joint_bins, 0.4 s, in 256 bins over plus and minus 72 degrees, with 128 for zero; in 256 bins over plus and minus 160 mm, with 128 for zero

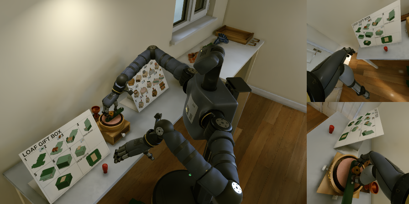R joints 103 60 -114 110 80 -41 20, 539 -224 963, -1 -1 -100, 82 57 -1, 36, tips 15 21 125, 23 72 126, 6 72 125, -10 41 65, -22 40 58. L joints 99 76 -72 126 83 -82 41, 454 284 1138, 0 0 -100, -98 18 0, 96, tips 15 28 114, 21 -121 114, 4 -122 115, -13 -122 112, -29 -118 91. Torso joints 699. Base. Camera 545 941 1954, -18 -77 -61, -98 17 7

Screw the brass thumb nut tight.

104 125 159 105 178 105 33 98 128 128 128 128 128 128 128 128 128 128 127 128 129 128 128 132 128 124 128 129 129 128 255 128 128 128 128 128 128 128 128 128 128 128 128 128 128 128 127 128 128 128
